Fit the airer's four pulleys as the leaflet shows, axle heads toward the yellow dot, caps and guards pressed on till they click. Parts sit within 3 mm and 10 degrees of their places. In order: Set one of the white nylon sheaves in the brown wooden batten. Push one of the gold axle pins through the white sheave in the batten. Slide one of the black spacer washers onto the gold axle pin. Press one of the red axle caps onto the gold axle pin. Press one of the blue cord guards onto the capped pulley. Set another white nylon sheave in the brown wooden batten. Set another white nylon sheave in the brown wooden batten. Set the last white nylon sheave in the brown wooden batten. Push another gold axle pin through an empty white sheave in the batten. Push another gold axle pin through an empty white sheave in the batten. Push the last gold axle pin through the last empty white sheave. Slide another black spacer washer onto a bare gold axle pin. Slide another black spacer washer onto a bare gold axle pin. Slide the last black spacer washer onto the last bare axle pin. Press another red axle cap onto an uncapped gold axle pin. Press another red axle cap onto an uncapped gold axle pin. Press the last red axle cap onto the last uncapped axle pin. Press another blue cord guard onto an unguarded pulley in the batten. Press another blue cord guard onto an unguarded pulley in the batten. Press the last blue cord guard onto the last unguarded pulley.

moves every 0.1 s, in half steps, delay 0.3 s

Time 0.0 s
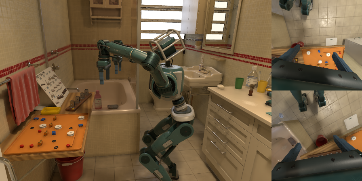C517 R466579621500600500484500401110e497558683 L453575532497600501487500401110e521539502

hold
R500496500 L500496500
R500484500e500484500 L500484500e500484500
R500468500e500466500 L500468500e500466500
R500454500e500456500 L500454500e500456500
R500446500e502452496 L500446500e500452503
R500448500e502452496 L500448500e500454503
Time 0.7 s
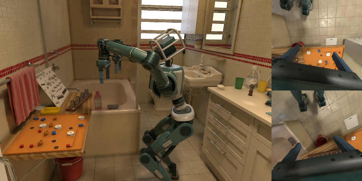C517 R466576621500600500484500401110e497557683 L453572532497600501487501401110e521538502

R500456500e500456500 L500456500e500458500
R500460500e500458500 L500460500e500458500
R500462500e500460500 L500462500e500460500
R500462500e500462500 L500462500e500460500
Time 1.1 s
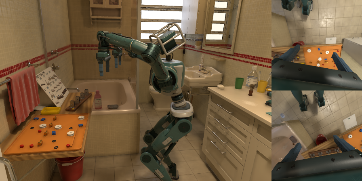C517 R466566621500600500484500401110e497547682 L453561532497600501487500401110e521528502

R500462500e500462500 L500462500e500460500
R500466500e500464503 L500466500e500462497
R500480500e498474504 L500478500e500472494
L500494500
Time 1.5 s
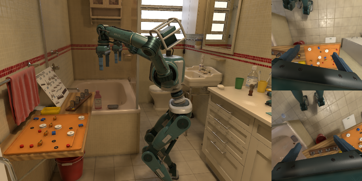C517 R466557621500600500484500401110e497538682 L453553532497600501487500401110e521519502

hold
hold
hold
hold
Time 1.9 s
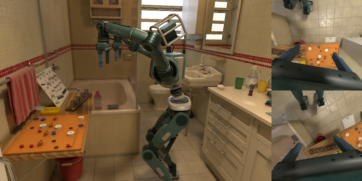C517 R466554621500600500484500401110e497533683 L453549532497600501487500401110e521513502

L498508507501504501460
L498522515500508503460
L496542531501516504460
L492558545501522507460
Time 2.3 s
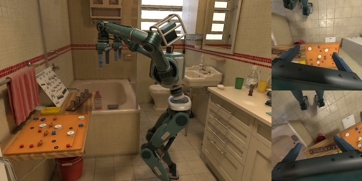C517 R466554621500600500484500401110e497533683 L453549532497600501487501401109e521513502

L489568548502526509460
L489570545504528507460
L489568545504528507467
L491562543504526507500
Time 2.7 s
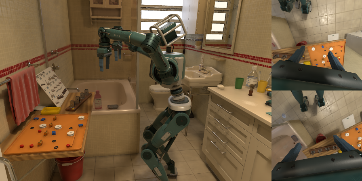C517 R466554621500600500484500401110e497533683 L452559540493600502474500403073e520515501

L494546535504518507500
L497528524504512504500
L499512511
L500504503
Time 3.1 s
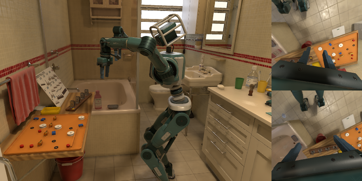C517 R466554621500600500484500401110e497533683 L450573549489599506456501410037e516519500

L500500500
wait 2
B501502500
B503505500
B505508499
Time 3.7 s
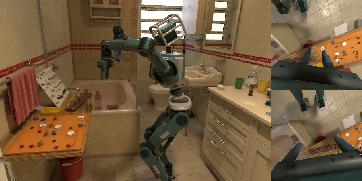C517 R466554621500600500484500401110e497533683 L450576552487599508452501412036e515520500

B507512499
B509515499
B512519499
B513522498
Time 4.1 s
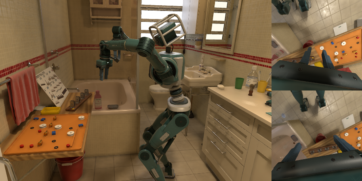C517 R465554619500600500484500401110e495533681 L448575550487599508452501412036e513520498

B515524498
B516527498
B518529498
B519532497
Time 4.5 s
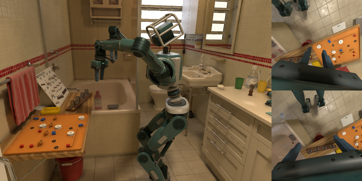C517 R458554612500600500483500401110e490533675 L441576543487599508452501412036e507520492

B521534497
B522535497
B523536497
B523538497
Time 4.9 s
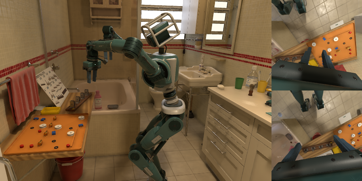C517 R449554602500600500483500402110e481533664 L431575532488599508451501413036e497520481

B524539497
B524540497
B524540497
B524539497
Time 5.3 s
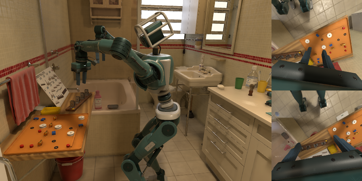C517 R436554588500600500482500402110e470533651 L418575519488599508451501413036e484520468

B524539497
B523538497
B522537497
B522536497
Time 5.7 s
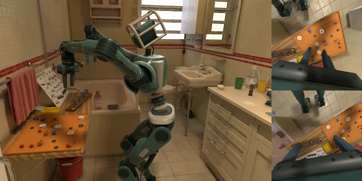C517 R423554574500600500481500402110e457533637 L404575505488599509450501414036e470520453

B521534497
B520533498
B518530498
B517528498
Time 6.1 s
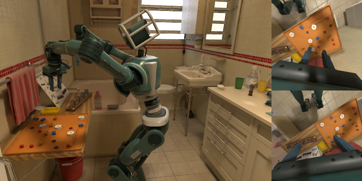C517 R411554561500600500480500402110e445533623 L392575492488599509449501414036e456520440

B516525498
B514523498
B512519498
B509516499
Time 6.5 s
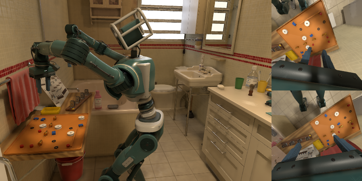C517 R401554551500600500479500402110e435533612 L381575482488599509448501414036e445520429

B508513499
B506510499
B504506499
hold
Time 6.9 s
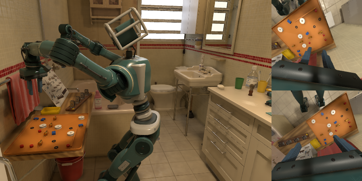C517 R395554545500600500479500402110e429533605 L375576476488599509448501415036e438520422

hold
hold
hold
hold
